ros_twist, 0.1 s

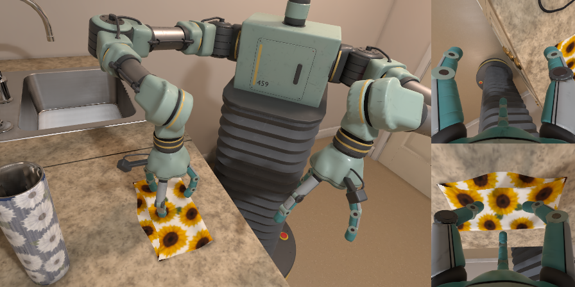R 522 -152 49, 0 0 -100, -98 -21 0, 76, tips 0 -46 146, 39 23 146, -40 23 146. L 503 152 125, 14 -14 -98, 69 -69 20, 142, tips 0 82 147, 71 -41 146, -71 -41 147. Camera 947 63 547, -79 -22 -58, -33 94 10

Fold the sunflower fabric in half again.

right_twist: {linear: {x: 0.000, y: 0.000, z: 0.000}, angular: {x: 0.00, y: 0.00, z: 0.00}}
right_gripper: {position: 0.076}
right_thumb: {thumb_x: 0.000, thumb_y: 0.000, thumb_z: 0.000}
right_index: {index_x: 0.000, index_y: 0.000, index_z: 0.000}
right_middle: {middle_x: 0.000, middle_y: 0.000, middle_z: 0.000}
left_twist: {linear: {x: -0.042, y: 0.087, z: 0.007}, angular: {x: 0.01, y: 0.03, z: 0.00}}
left_gripper: {position: 0.142}
left_thumb: {thumb_x: 0.000, thumb_y: 0.000, thumb_z: 0.000}
left_index: {index_x: 0.000, index_y: 0.000, index_z: 0.000}
left_middle: {middle_x: 0.000, middle_y: 0.000, middle_z: 0.000}
